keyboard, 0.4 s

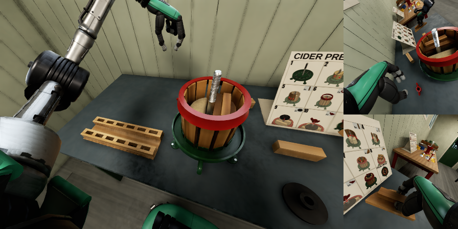R 577 355 138, 15 94 32, 99 -13 -9, 19, tips 15 28 124, 23 62 126, 6 62 125, -10 42 56, -22 42 51. L -14 146 473, 0 100 0, -100 0 -3, 26, tips 14 -22 124, 24 -62 125, 7 -62 125, -10 -42 56, -21 -41 51. Base. Camera 468, -7 74 67, 100 9 0

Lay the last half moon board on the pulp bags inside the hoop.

R> a27 r43 w12 q10 x15
